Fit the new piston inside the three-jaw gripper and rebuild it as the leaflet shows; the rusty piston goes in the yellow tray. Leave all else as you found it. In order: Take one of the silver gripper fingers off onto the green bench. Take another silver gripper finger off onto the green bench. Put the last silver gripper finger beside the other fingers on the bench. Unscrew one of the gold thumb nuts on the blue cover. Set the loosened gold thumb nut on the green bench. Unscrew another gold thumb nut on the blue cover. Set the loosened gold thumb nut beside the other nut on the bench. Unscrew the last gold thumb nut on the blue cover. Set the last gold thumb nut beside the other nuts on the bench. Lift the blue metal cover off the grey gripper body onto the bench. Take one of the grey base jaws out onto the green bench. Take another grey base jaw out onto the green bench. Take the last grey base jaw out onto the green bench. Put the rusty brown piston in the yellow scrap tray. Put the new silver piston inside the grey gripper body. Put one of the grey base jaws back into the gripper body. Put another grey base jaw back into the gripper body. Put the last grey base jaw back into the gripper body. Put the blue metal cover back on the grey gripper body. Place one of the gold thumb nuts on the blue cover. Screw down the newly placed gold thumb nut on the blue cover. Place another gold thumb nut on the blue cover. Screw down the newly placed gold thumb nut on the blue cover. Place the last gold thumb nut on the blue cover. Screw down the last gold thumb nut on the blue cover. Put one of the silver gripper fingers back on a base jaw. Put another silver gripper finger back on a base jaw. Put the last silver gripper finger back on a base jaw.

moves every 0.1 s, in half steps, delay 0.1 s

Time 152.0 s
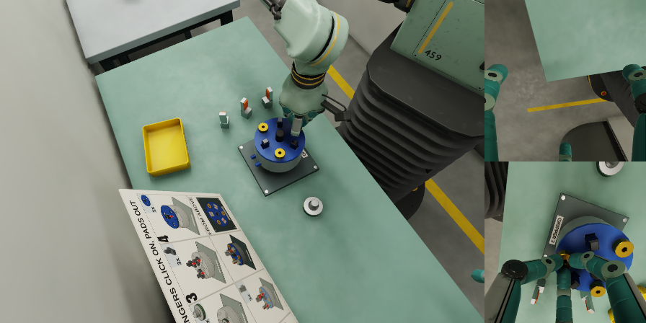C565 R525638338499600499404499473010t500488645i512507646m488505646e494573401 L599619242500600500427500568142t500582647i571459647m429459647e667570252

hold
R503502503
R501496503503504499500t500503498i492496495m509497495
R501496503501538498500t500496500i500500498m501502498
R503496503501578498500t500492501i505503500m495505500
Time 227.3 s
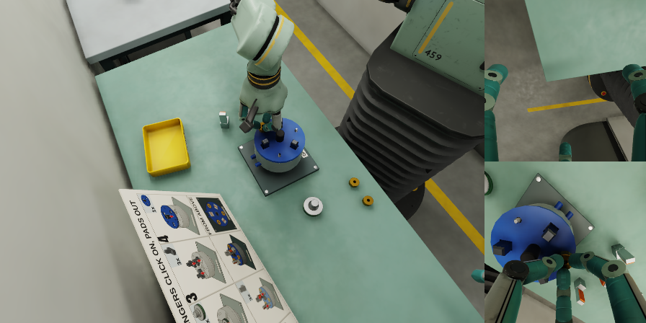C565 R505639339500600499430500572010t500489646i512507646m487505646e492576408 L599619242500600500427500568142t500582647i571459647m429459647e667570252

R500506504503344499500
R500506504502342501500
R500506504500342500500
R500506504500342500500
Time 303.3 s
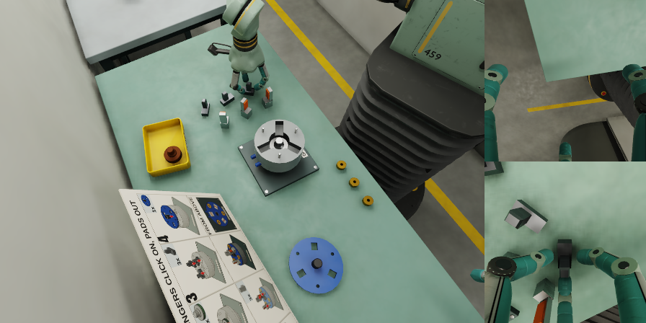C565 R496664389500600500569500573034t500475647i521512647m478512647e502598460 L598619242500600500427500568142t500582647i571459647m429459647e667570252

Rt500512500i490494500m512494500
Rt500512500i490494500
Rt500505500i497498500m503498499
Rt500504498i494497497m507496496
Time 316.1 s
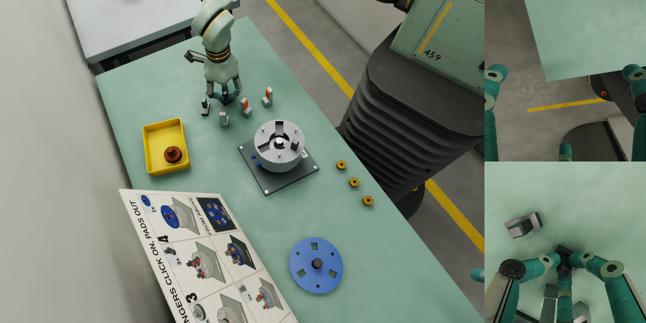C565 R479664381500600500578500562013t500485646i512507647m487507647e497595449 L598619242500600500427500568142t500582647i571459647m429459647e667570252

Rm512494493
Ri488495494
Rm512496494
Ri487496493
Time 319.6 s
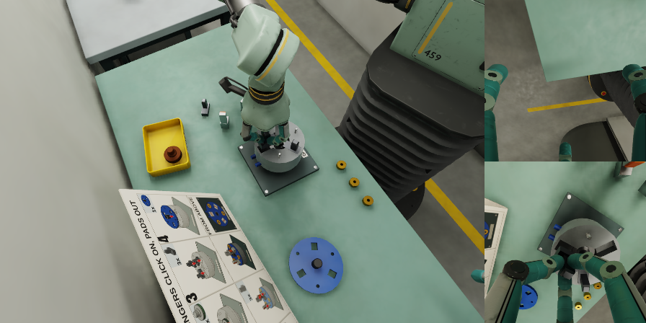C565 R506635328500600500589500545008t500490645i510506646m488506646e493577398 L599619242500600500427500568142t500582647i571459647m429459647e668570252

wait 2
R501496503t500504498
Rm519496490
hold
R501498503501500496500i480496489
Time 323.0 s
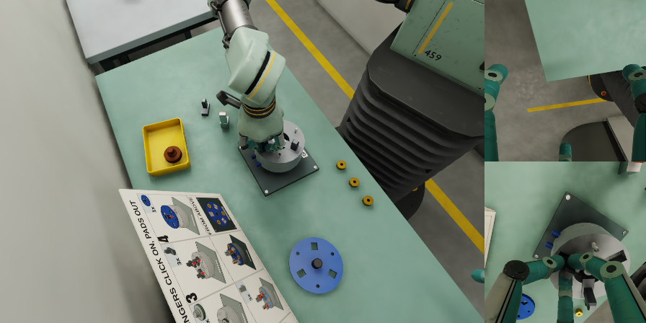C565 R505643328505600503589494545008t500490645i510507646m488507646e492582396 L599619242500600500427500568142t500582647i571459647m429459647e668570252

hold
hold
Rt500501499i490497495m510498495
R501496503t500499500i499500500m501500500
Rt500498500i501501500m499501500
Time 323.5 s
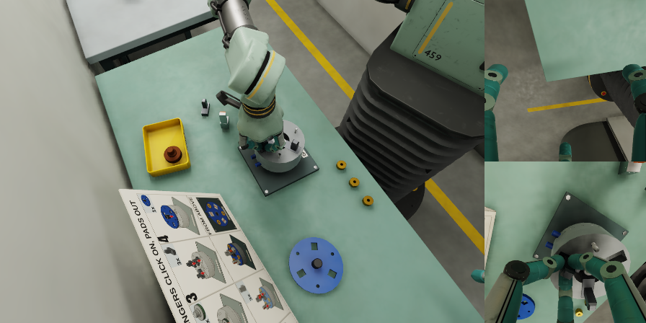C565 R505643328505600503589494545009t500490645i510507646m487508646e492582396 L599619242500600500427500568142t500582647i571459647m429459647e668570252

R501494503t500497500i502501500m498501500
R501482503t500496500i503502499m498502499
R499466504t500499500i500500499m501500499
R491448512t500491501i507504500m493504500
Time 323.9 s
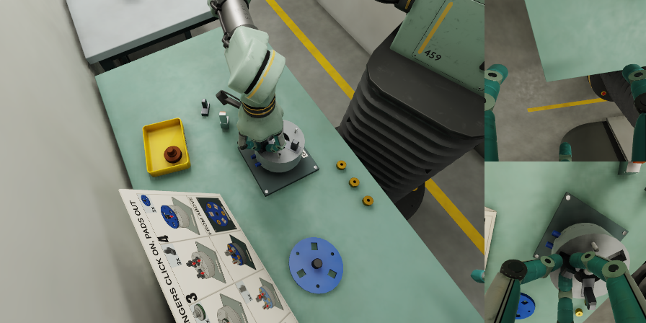C565 R505642328505600503589494545015t500486645i513508646m485509646e492581396 L599619242500600500427500568142t500582647i571459647m429459647e668570252

R481440527t500490501i508504500m493504500
R457456557499500502500t500490501i508504501m493504501
R432478584499502502500m497501501
R414504602499502504500
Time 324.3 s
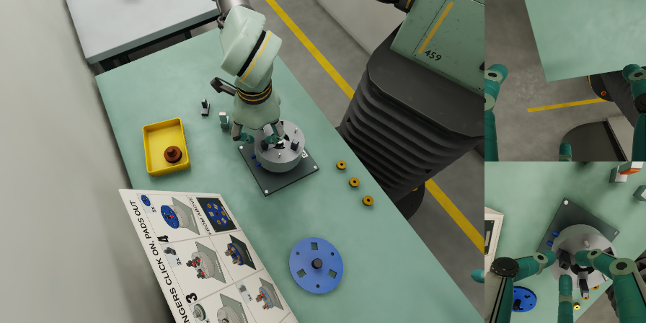C565 R502635331505600503589495545031t500477646i519512646m479513646e493577400 L599619241500600500427500568142t500582647i571459647m429459647e668570252

R409520611
R408530613499502504500
R409536611499502504500
R410540609499504504500
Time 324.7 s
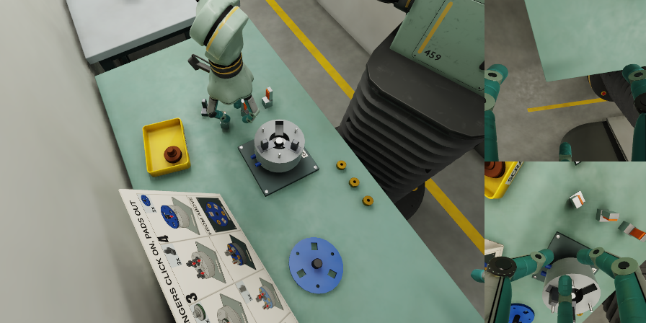C565 R488637347503600502590496544034t500475646i521513647m478513647e491579417 L598619242500600500427500568142t500582647i571459647m429459647e668570252

R410546609499504504500
R413552606
R420560600499502504500
R436562580499502504500
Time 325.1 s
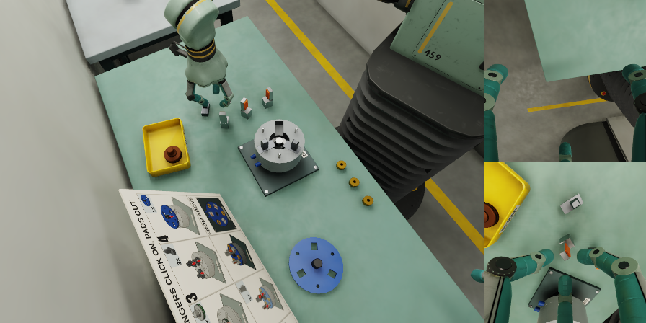C565 R473644364502600501591498542034t500475646i521513647m478513647e492585432 L598619242500600500427500568142t500582647i571459647m429459647e668570252

R455560558
R475542533
R490522515
hold
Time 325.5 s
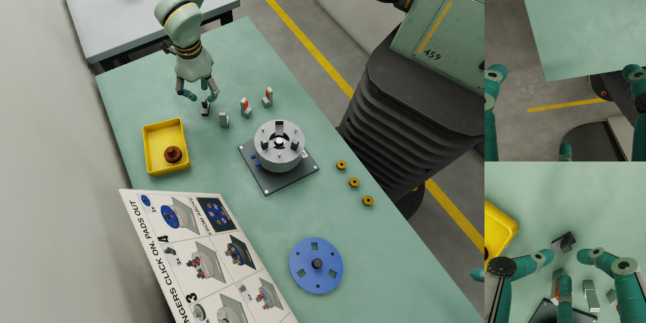C565 R465654374501600500591499541034t500475646i521513647m478513647e493591439 L598619242500600500427500568142t500582647i571459647m429459647e667570252

hold
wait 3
R503496499
R503496497
hold
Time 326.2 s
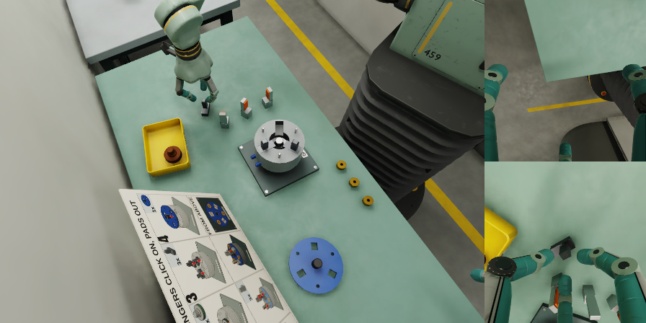C565 R464655375500600500591500541034t500475646i521513647m478513647e493591439 L598619242500600500427500568142t500582647i571459647m429459647e667570252

hold
hold
hold
R504508501
R504520501500498500500
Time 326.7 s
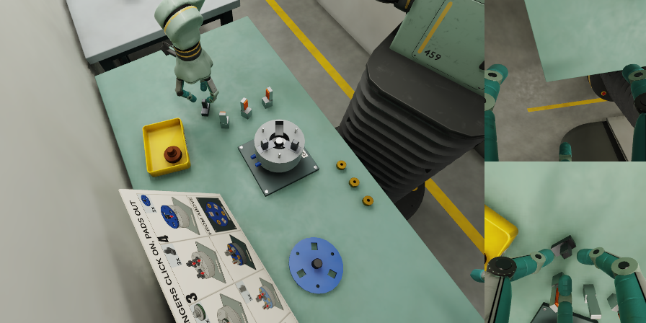C565 R464655375500600500591500541034t500475646i521513647m478513647e493591439 L598619242500600500427500568142t500582647i571459647m429459647e667570252

R502534501500496500500
R502542501
R502540501e496512492
R502532501e497504490
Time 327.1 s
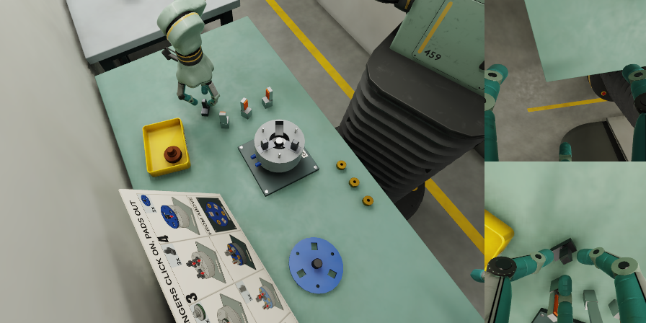C565 R464659375500600500590500543034t500475646i521513647m478513647e493593439 L598619242500600500427500568142t500582647i571459647m429459647e667570252

R502520501e498500493
Re498500493
hold
Rt500504500i496498500m505497499
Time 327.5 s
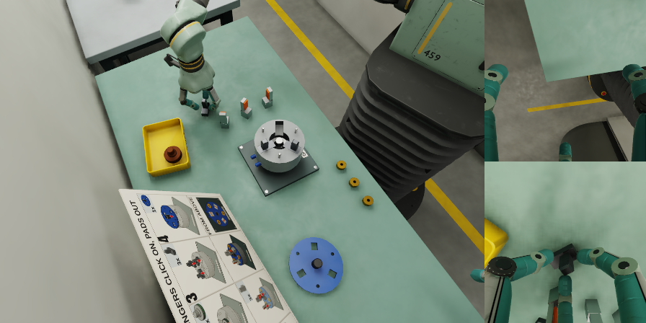C565 R464664375500600500590500543034t500475646i521513647m478513647e493593438 L598619242500600500427500568142t500582647i571459647m429459647e667571252

Rt500512500i489494500m512494499
Ri489493500m511494500
Rt500504500i497498499m503498500
Rt500505498i493496496m506496497
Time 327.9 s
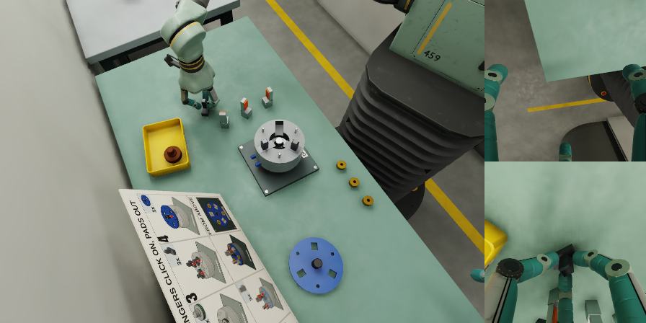C565 R464664375500600500590500543016t500485647i514508647m486508647e493594438 L598619242500600500427500568142t500582647i571459647m429459647e667571252

Rt500508496i489493494m510494494
Rt500509496i488493494m512493494
hold
Rt500508496i493496496
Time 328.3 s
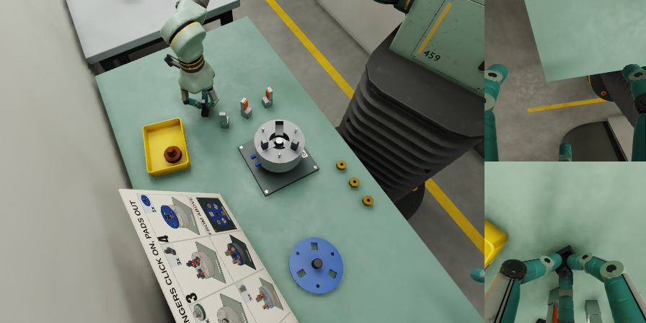C565 R464664375500600500590500543009t500486646i509505645m490507646e493594438 L598619242500600500427500568142t500582647i571459647m429459647e667571252

Rm508492495
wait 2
R504482501
R504466500
R510438495
R521416489i494497497m507491494
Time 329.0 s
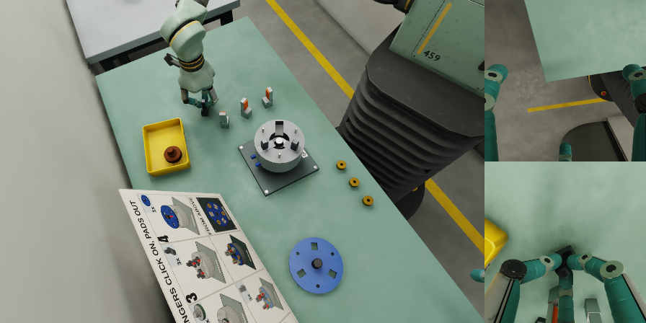C565 R464663375500600500590500543009t500486646i509505645m490507646e493593439 L598619242500600500427500568142t500582647i571459647m429459647e667571252

R541400477t500509496m508490494
R560394465t500510495i492495496m510489493
R577398454500498500500t500512494i491495495m511488492
R589404446i490494494m512488491
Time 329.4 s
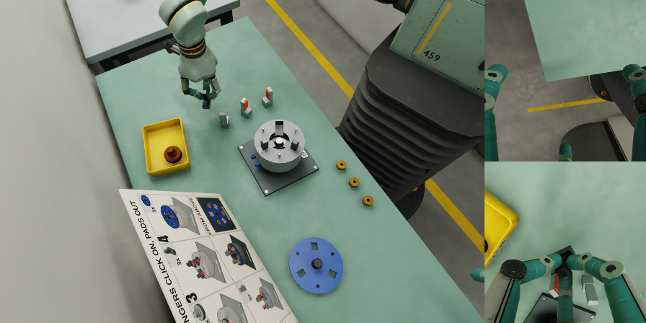C565 R469649372500600500590500543008t500486646i509505645m489507646e493588438 L598619242500600500427500568142t500582647i571459647m429459647e667571252

R599414441i491495494
R605424437m512488491
R610436435500498500500
R613444433
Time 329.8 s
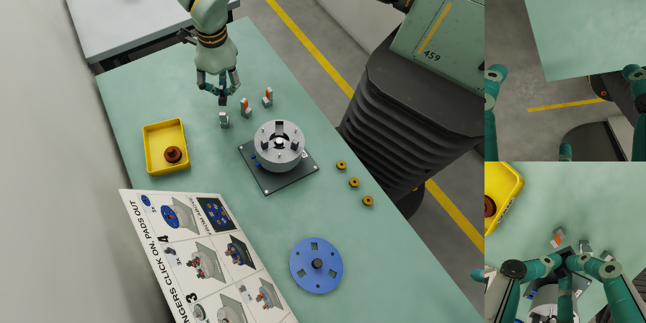C565 R483636363500600500590500544008t500486646i508504644m489506646e493581433 L598619242500600500427500568142t500582647i571459647m429459647e667571252

R615456432
R618468431t499513493i493496496m512487491
R616490430501498498500
R607512436
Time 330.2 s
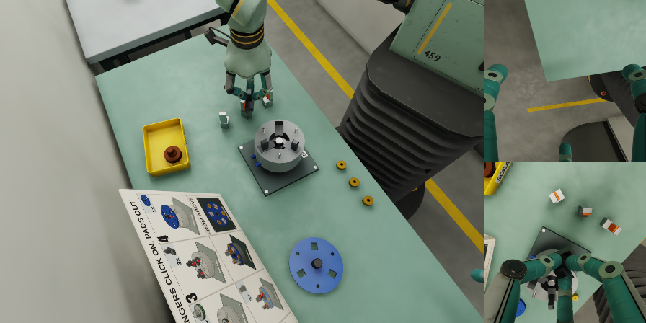C565 R500628352499600500590501544008t500486646i508504644m489506646e493576422 L598619242500600500427500568142t500582647i571459647m429459647e667571252

R580534451
R552544470
R526536488
R511520498
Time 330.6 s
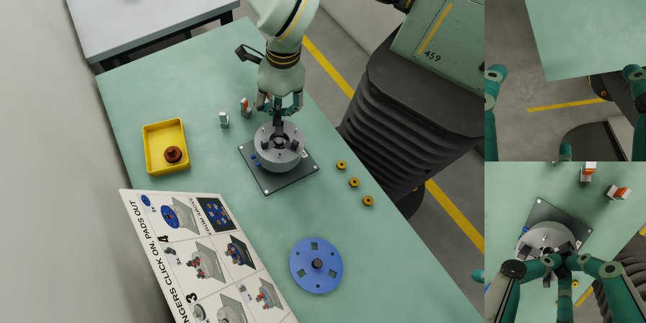C565 R514632343500600501589500545008t500487646i508505644m489506646e492576410 L599619241500600500427500568142t500582647i571459647m429459647e667571252

hold
Rt499513493i494496497m512486490
hold
hold
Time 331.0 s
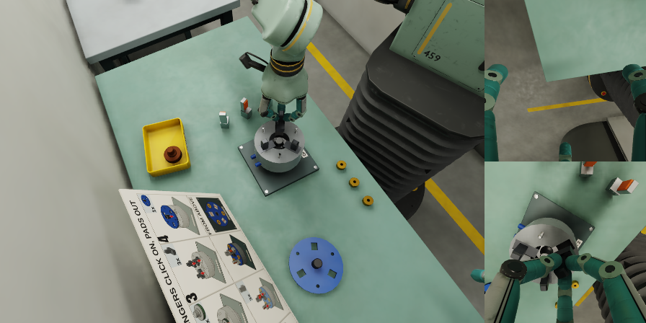C565 R516635343500600500589500545008t500487646i508505645m489506646e492578409 L599619242500600500427500568142t500582647i571459647m429459647e667571252

hold
hold
R499498504
Rt499513493i495497497
hold
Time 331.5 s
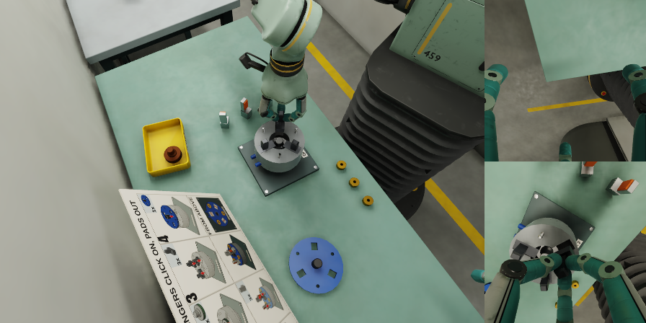C565 R516635343500600500589500545008t500486646i508504645m489506646e492578409 L599619242500600500427500568142t500582647i571459647m429459647e668571252

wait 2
R501500503497498501500
R503504503495496502500t499513493i496497498
R502508505490494503500
R502510505490494503500
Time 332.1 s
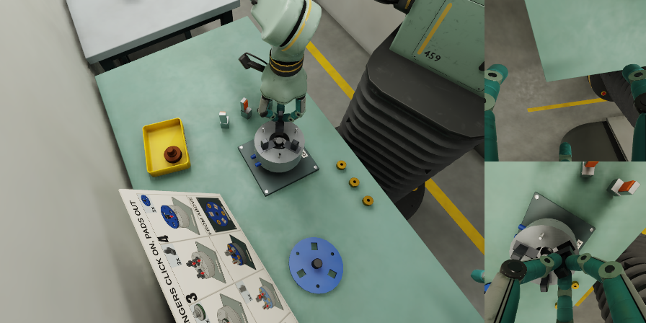C565 R515635343500600499589500546008t500486646i508505645m489506646e492578409 L599619242500600500427500568142t500582647i571459647m429459647e667571252

R502510505490494503500e497508514
R501508503e497504507
R501508503e499502502
R502506501t499513493i497497498
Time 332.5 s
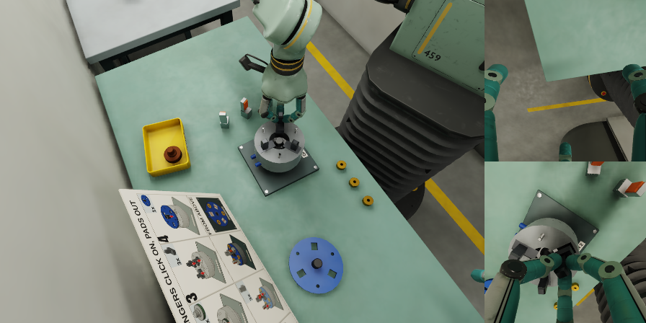C565 R515637343499600494587504548008t500486646i508505645m489506646e491580412 L598619242500600500427500568142t500582647i571459647m429459647e667570252

R502506501t499513493
R502504501t499513493
R501506503
R501506503
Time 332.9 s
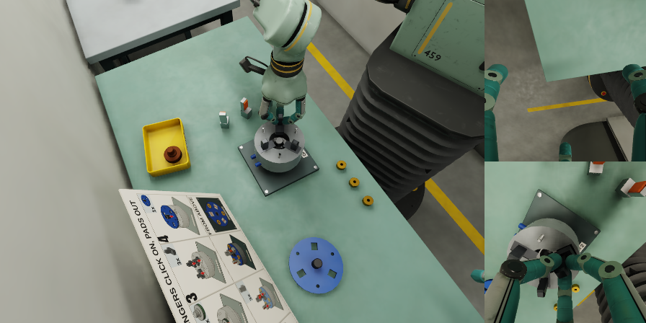C565 R515639343498600494587504548008t500486646i508504645m489506646e491580412 L599619242500600500427500568142t500582647i571459647m429459647e668570252

R501506503
R501508503t499513493
R501508503t499513493i497498498
R501508503t499513493
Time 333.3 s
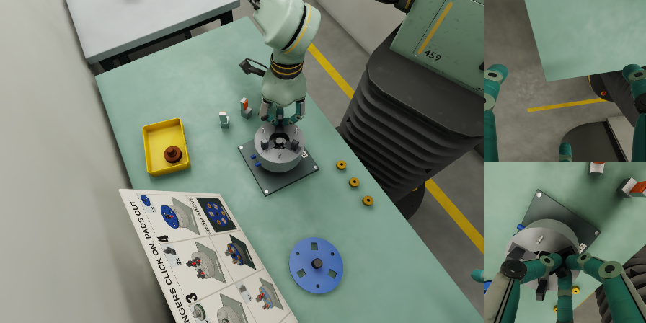C565 R515640343498600494587504549008t500486646i508504645m489506646e491581412 L599619242500600500427500568142t500582647i571459647m429459647e668570252

R502508501t499513493
R502508501t499513493
R502508501t499513492
R501506503t499513493
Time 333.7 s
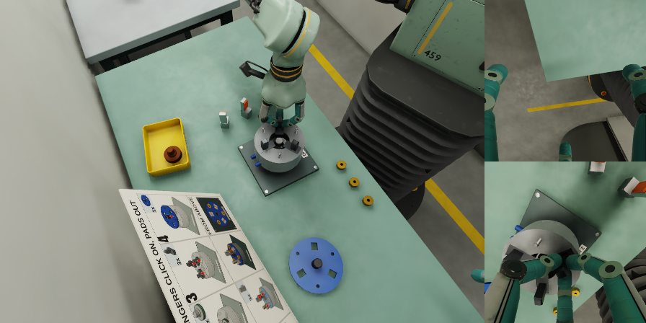C565 R515642343498600494587504548008t500487646i508505645m489506646e490582412 L599619242500600500427500568142t500582647i571459647m429459647e667570252

R501506503
R501504503
R501502503
R502500505
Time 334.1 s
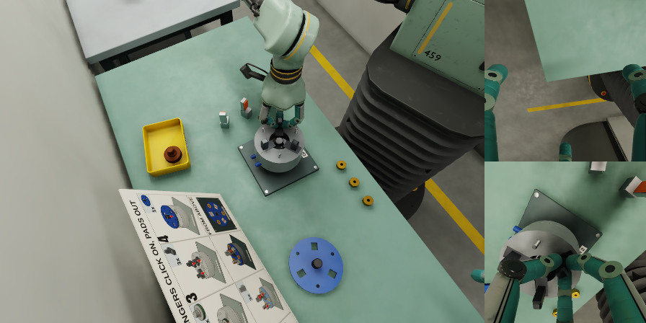C565 R515643343498600494587504548008t500487646i508505645m489506645e490583412 L599619242500600500427500568142t500582647i571459647m429459647e667570252

hold
R502498507
hold
hold
Rt499513493
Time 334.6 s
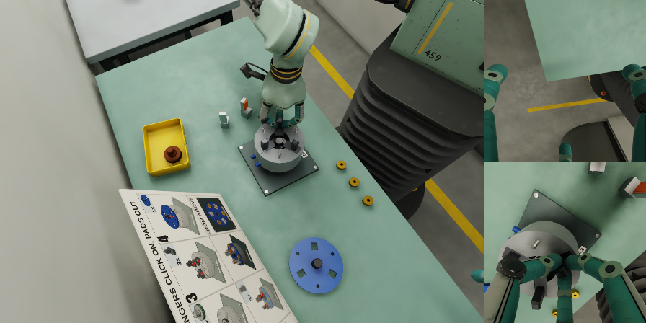C565 R515643343498600494587504549008t500486646i508505645m489506645e490583413 L599619241500600500427500568142t500582647i571459647m429459647e667570252

Rt499513493i498498499
Rt499513493
Rt499513493
Rt499513493
Rt499507497i499499500m506493496
Rt500501500i499500500m501500500
R500496504t500499500i501501500m499501500
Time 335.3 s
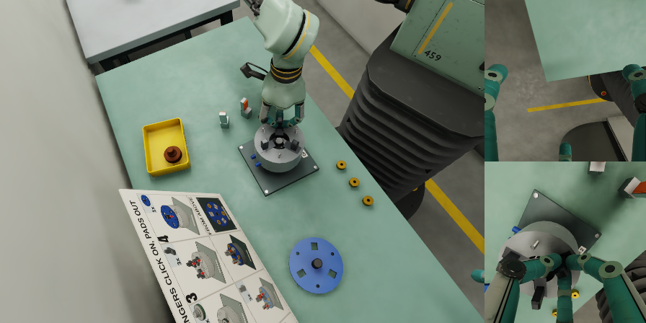C565 R515643344498600494587504549009t500486646i508505645m488506646e490583413 L599619242500600500427500568142t500582647i571459647m429459647e668570252

Rt500497500i503502500m498501500
R501490503t500496499i504502500m497501499
R502476501t500493500i509505501m494503500
R501456496500498500500i508505501m494504500
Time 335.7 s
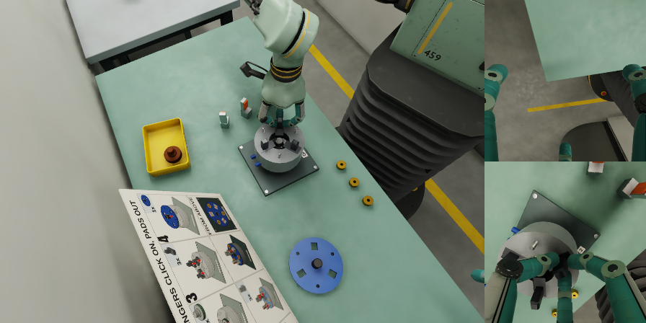C565 R515643344499600494587504548015t500482646i511506645m486507646e490583413 L599619242500600500427500568142t500582647i571459647m429459647e668570252

R505436487500494500500i507504501
R510436461502484501500i505503501m497502501
R520452424502472501500t500499501m498501501
R526478392504460501500t500499500
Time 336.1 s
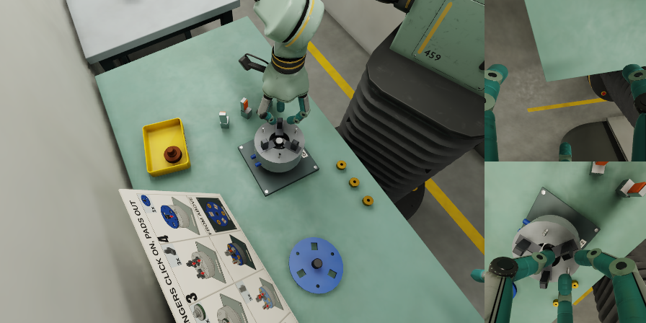C565 R516634339499600494584504554030t500477646i520511646m480511646e492577408 L599619242500600500427500568142t500582647i571459647m429459647e667570252

R531500371504454501500t500499500m499501500
R532516364503450503500
R534524363501450503500
R534528365501450503500
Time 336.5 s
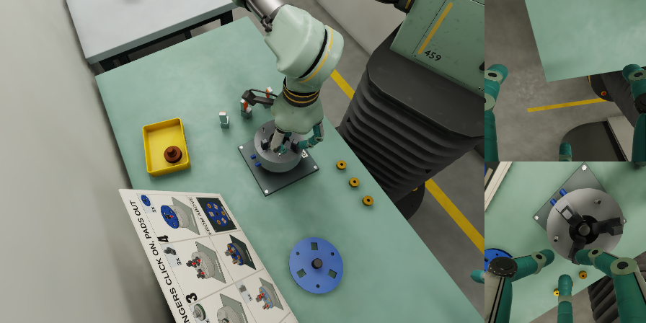C565 R520634321499600497570503572032t500476646i520512646m479512646e495575392 L599619241500600500427500568142t500582647i571459647m429459647e667570252

R533532367502450501500
R530536368502450501500
R530540368502450501500
R530542368500450500500
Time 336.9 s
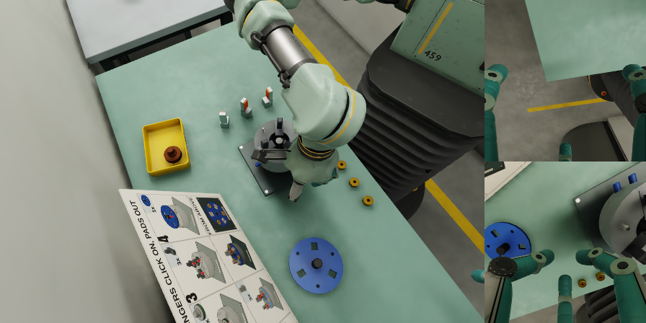C565 R525640300500600498548502588032t500476646i520512646m479512646e502577370 L599619241500600500427500568142t500582647i571459647m429459647e668570252

R530546370500450500500
R528550374500452500500
R529556378499452502500
R525558394499456502500
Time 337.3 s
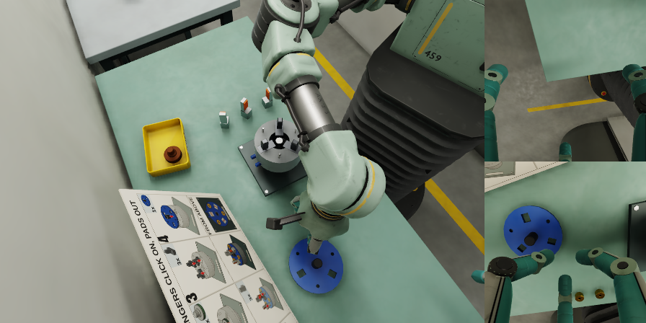C565 R530647279500600500523500597032t500476646i520512646m479512646e515582351 L599619241500600500427500568142t500582647i571459647m429459647e668570252

R519560420499462502500
R512548451500474500500
R504530478
R502512494
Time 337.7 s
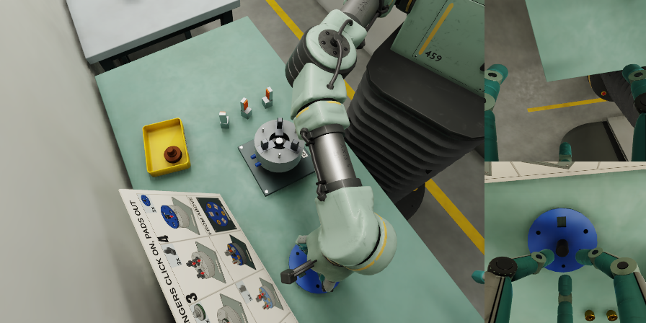C565 R533657266500600501503499600032t500476646i520512646m479512646e530591336 L599619241500600500427500568142t500582647i571459647m429459647e667570252

R500502500497498501500
hold
hold
hold
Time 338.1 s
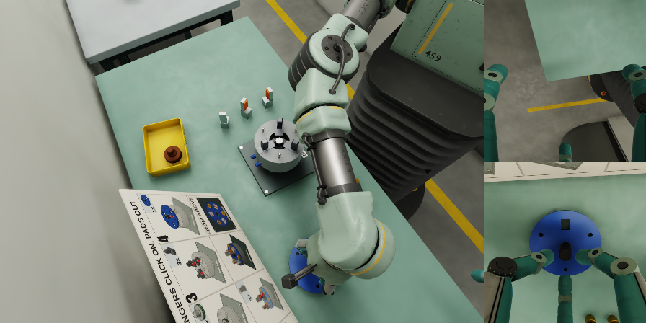C565 R533658265500600500502500600032t500476646i520512646m479512646e530591336 L599619242500600500427500568142t500582647i571459647m429459647e667570252

R500508504
R500518504
R500532506
R500538504
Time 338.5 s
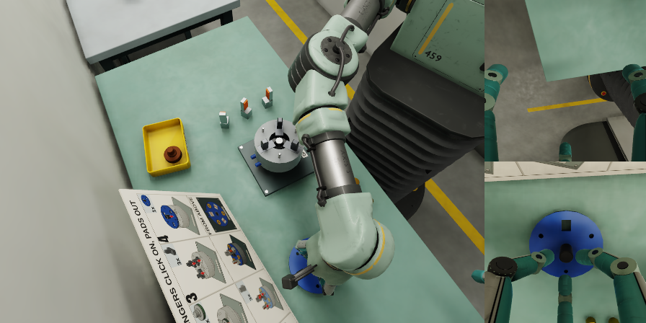C565 R533659265500600500502500600032t500476646i520512646m479512646e530592336 L599619241500600500427500568142t500582647i571459647m429459647e668570252

R500538504
R499530504
R500518504
hold
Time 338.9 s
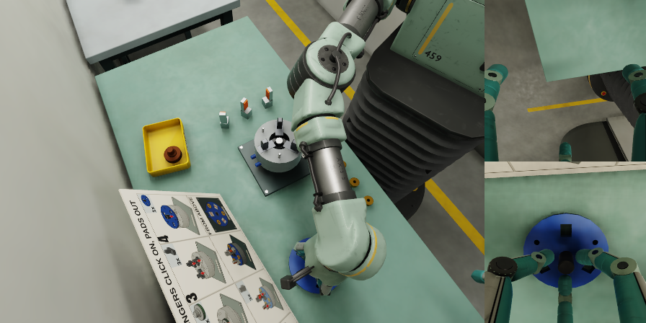C565 R533665265500600500502500600032t500476646i520512646m479512646e530596336 L599619241500600500427500568142t500582647i571459647m429459647e668570252

hold
R500498504t500504500i497498500m503498500
Rt500505500i496498500m504498500
Rt500505500i496498500m504498500
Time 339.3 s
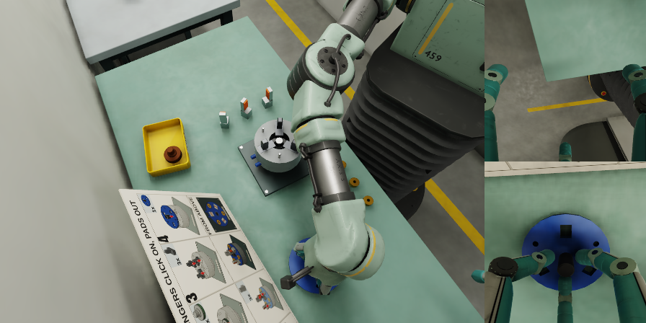C565 R533666265500600500502500600029t500478647i519511647m480511646e530597336 L599619241500600500427500568142t500582647i571459647m429459647e668570252

Rt500505500i496498500m504498500
Rt500505500i496498500m504498500
Rt500505500i496497500m504498500
Rt500501500i500499500m504498500
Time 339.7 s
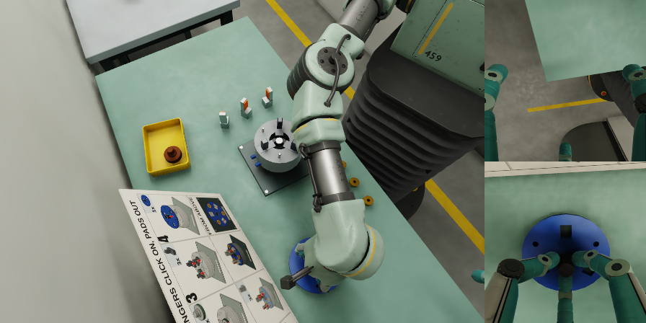C565 R533666265500600500502500600018t500484647i515509647m485509647e530597336 L599619241500600500427500568142t500582647i571459647m429459647e668570252

Rt500499500m502499500
Rt500512494i485491491m514492492
Rt500522488i473485482m524486483
Rt500523487i472484480m526485481
hold
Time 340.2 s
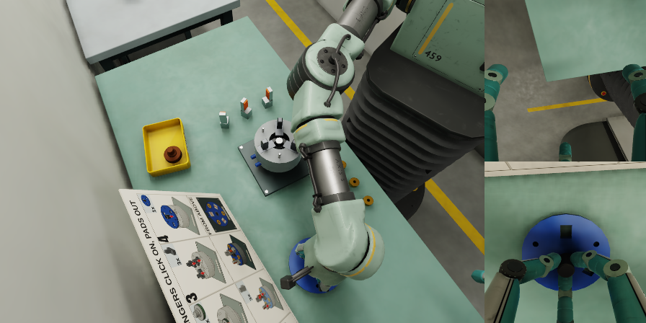C565 R533666265500600500502500600014t500486646i514508646m487507646e530597336 L599619241500600500427500568142t500582647i571459647m429459647e668570252

hold
hold
hold
R500494506
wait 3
R502480507
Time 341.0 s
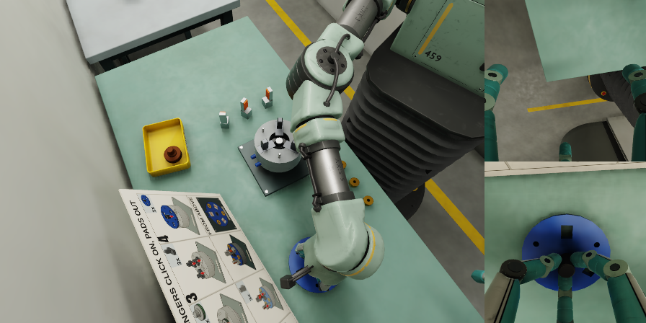C565 R533666265500600500502500600014t500486646i514508646m487507646e529597336 L599619241500600500427500568142t500582647i571459647m429459647e668570252

R500464513
R494442532
R488424555
R480412582t500523486i470483477m529485478
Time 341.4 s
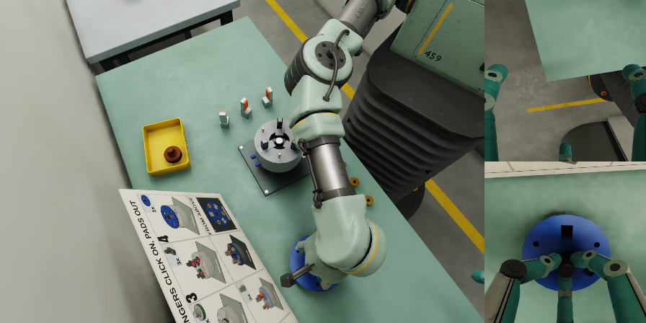C565 R533662266500600500502500600014t500486646i514508646m487507646e528594337 L599619241500600500427500568142t500582647i571459647m429459647e668570252

R475408602t500526483i467481473m532483474
R472410614t500528481i464480469m534481470
R469414621503502499500
R469418623m534482470
